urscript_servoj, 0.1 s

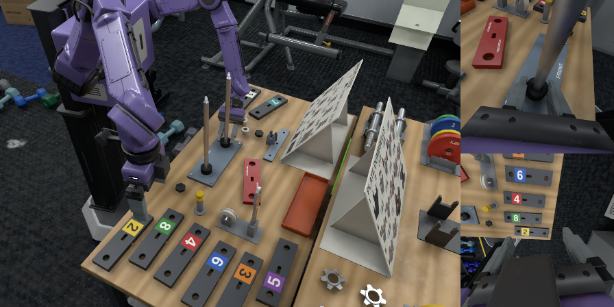R joints 150 6 -53 86 46 -86 -32, 416 -568 1055, 0 0 -100, 0 -100 0, 94. L joints 113 -1 19 94 85 -46 42, 472 -48 782, -3 -82 -58, -100 3 0, 38. Torso joints 687. Base. Camera 655 -990 1631, -12 71 -69, 98 21 5
servoj([2.6157, 0.1048, -0.9223, 1.4936, 0.8053, -1.4935, -0.5622]) # right
rq_move(0) # right
servoj([1.9785, -0.0168, 0.3331, 1.6373, 1.4780, -0.7983, 0.7338]) # left
rq_move(151) # left
set_torso([0.687])
set_base([0.000, 0.000, 0.0000])

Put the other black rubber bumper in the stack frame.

servoj([1.9654, -0.0169, 0.3329, 1.6288, 1.4786, -0.7958, 0.7265]) # left
rq_move(177) # left
